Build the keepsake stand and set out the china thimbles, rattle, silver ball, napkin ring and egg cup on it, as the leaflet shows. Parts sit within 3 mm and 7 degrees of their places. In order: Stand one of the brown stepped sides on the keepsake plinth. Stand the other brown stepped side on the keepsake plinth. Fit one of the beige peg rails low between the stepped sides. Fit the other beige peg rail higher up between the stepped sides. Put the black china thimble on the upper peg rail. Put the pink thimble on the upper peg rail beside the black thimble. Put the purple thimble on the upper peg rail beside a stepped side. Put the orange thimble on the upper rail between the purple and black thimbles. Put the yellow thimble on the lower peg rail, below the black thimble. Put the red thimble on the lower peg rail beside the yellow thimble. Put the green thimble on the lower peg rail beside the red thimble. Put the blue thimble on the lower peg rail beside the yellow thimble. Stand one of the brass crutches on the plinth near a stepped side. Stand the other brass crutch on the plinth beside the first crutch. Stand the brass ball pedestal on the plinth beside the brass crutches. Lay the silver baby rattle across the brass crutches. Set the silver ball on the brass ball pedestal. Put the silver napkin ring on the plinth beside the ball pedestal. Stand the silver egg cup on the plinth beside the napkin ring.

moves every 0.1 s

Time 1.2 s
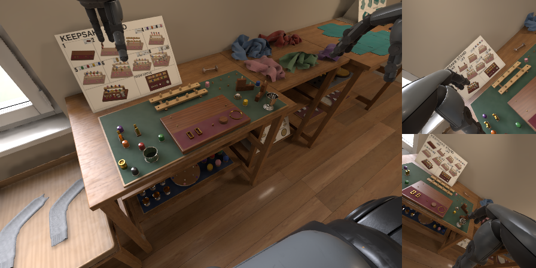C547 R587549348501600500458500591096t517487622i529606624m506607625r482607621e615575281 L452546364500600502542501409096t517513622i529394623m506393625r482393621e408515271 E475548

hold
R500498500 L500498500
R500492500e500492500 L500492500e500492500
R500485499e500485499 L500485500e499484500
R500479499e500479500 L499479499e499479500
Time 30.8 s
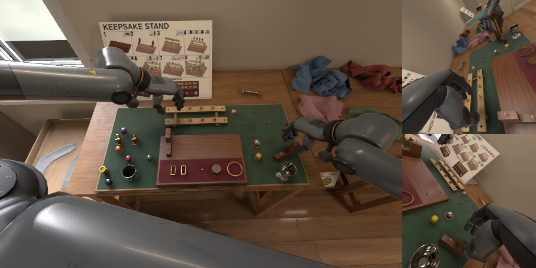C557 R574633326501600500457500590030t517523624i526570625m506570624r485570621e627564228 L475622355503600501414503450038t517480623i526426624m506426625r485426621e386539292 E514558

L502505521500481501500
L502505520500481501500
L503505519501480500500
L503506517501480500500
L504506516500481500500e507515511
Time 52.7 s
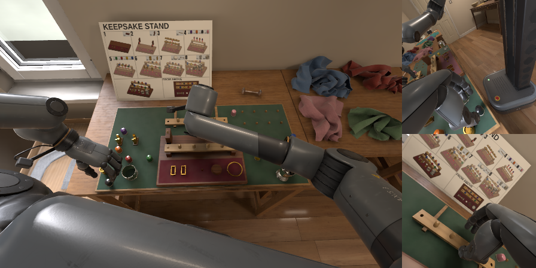C557 R496642362501600500496500600037t517520624i526574625m506574624r485574621e572593285 L426640302495598479400496504040t517482624i526423625m506429623r485427621e383521269 E514558

Lt500524500i502476500m500527470r502529477
Lt500527498i502477498m500522462r502531458
Lt500520497i501484497m500511469r501519455
Lt500510498m500503482r500505475
Lm500501491r500501491
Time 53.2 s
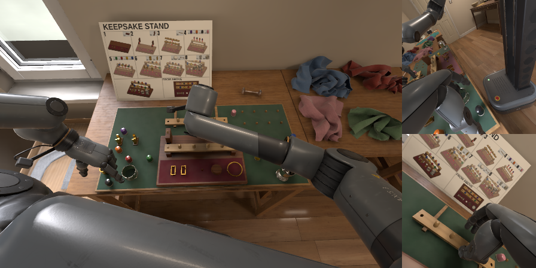C557 R496642362501600500496500600037t517520624i526574625m506574624r485574621e572593285 L426640302495598479400496504070t517512622i529395624m506456578r487460571e383521269 E514558

Lr500500495
R500501500 Lt500498501i499507502
R499507500 L500502500t500493502i499513502
R498514500e498501500 L499504500t500489502i498515501
R498517500 L499503500t500487501i499511500
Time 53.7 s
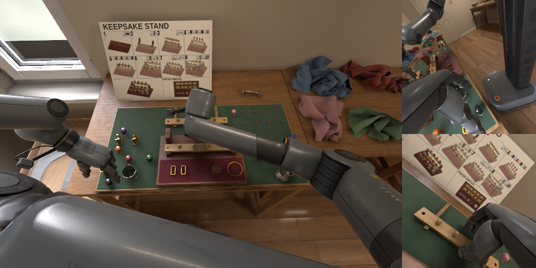C557 R495646362501600500496500600037t517520624i526574625m506574624r485574621e571593285 L426641302495598479400496504055t517505624i528410625m506456575r487460566e383521269 E514558

R499517500500499500500t500504500i500496500m500498500r500498500 L500501500i499509499
R500515500t500506500i499494500m500496500r500496500 Li499510500
R500511500t500506500i499494500m500496500r500496500 Lt500495499i499511500
Rt500505500i499494500m500496500r500496500 Lt500491500i499512500
R500501500t500504500i499494500m500496500r500496500 Lt500490500i500505500
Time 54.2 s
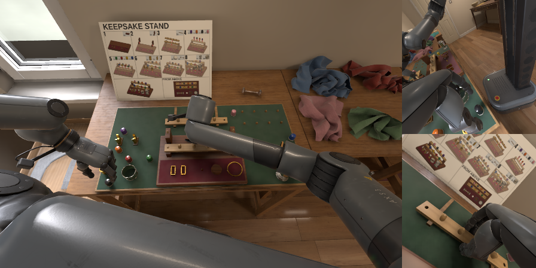C557 R495651362501600500495500600026t517525624i525567625m506569624r485569621e570595284 L426641302495598479400496504033t517491624i526426625m506456575r487460566e383522269 E514558

Rt500499500i500499500m500496501r500496500 Lt500491500i500506500
Rm500496500r500496500 Lt500492500
Rt501507498i499493498m500499499r501494500 Lt500492500i500503500
Rt502520494i499486496m500497498r501493500 Lt500499499i500504499
Rt503531489i498481494m500494497r500497499 Lt501490498i499512497m500500497r500499498
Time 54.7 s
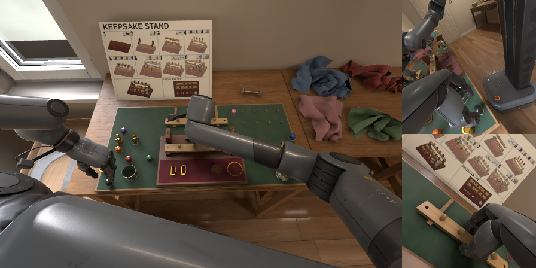C557 R495652362501600500495500600023t517526623i525565625m506566624r486564622e570595284 L426641302495598479400496504021t517481624i525432625m506456575r487460566e383522269 E514558

Rt504534487i498480493m500493497r500495498 Lt500496500i500499500m500500499r500500501
Lt500493499i500503499m500500499r500500499
R500500500t504532488 Lt499501500i500493501m500500502r500500501
R500499500 Lm500500501
R500493500 Lt500503501
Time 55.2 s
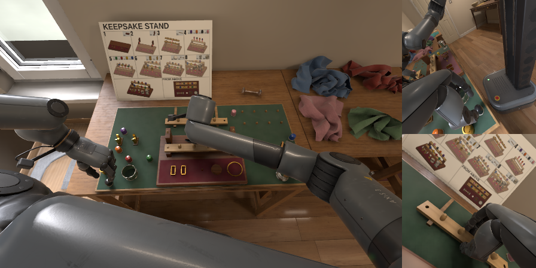C557 R495651362501600500495500600022t517527623i525565625m506566624r486565621e570595284 L426641302495598479400496504017t517477623i526431624m506456575r487460566e383522269 E514558

R500484500
R500472500
R501464499
R502459494e510488506
R502458486e513489504
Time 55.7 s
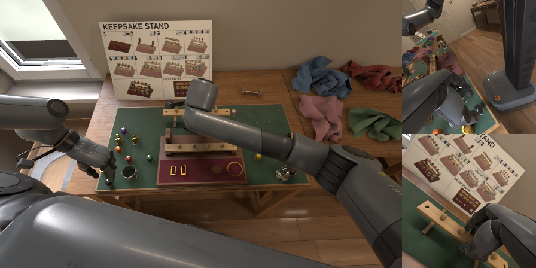C557 R495634360501600501495499600022t517527623i525565625m506566624r486565621e573591286 L426641302495598479400496504018t517478624i526430625m506456575r487460566e383522269 E514558

R504466471e516497497
R506479460e519504490
R507490458500499500500
R507498463
R505504474
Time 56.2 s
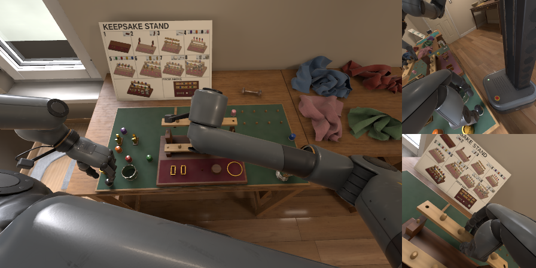C557 R498626341500600502494498600022t517527623i525565625m506566624r486565621e582593281 L426641302495598479400496504018t517478624i526430625m506456575r487460566e382522270 E514558

R503506485
R501504493
R500502498
hold
hold
R500503500500499500500
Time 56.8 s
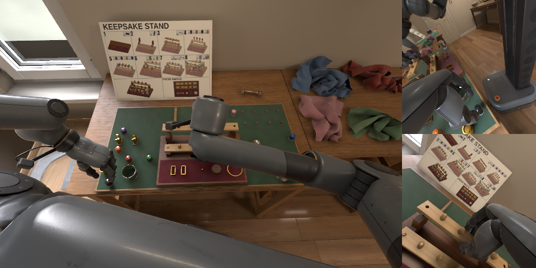C557 R499627339500600501494499600022t517527623i525565625m506566624r486565621e584594279 L426641302495598479400496504018t517478624i526430625m506456575r487460566e383522269 E514558

R500506500501499500500
R500506500501499500500
R500504500501499500500
hold
hold
